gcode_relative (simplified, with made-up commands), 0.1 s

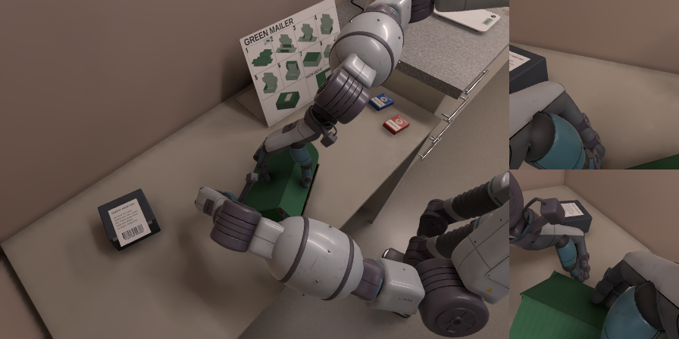R 489 400 966, -22 15 -96, 95 26 -18, 79, tips 22 9 154, 29 106 155, 6 112 154. L 602 487 863, 2 -59 -81, -95 -25 16, 0, tips 20 -54 152, 29 -64 155, 5 -61 152. Base. Camera 284 819 1628, 34 -48 -81, -81 -59 0

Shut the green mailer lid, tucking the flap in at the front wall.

T1 G91 G1 X-0.7 Y-0.1 Z-8.1 A1.0 B-3.5 C-0.1 S62.5
T1 M100 (thumb) 0.5 0.9 -0.1
T1 M100 (index) 0.0 -0.9 0.0
T1 M100 (middle) 0.0 -1.0 -0.1
